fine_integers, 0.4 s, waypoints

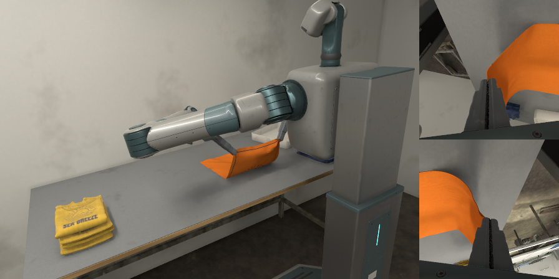R 390 -82 158, -29 65 -71, -93 0 38, 2. L 389 193 159, -28 -64 -71, 93 0 -37, 2. Base. Camera -636 835 665, 84 -43 -34, -48 -87 -8
38993,-8227,15770,-17781,20509,10748,180,38863,19346,15880,17773,20562,-10672,190,0,0,0

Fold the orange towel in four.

41850,-7973,16405,-17780,20599,10884,0,41648,19534,16410,17740,20620,-10838,5,0,-6,-1
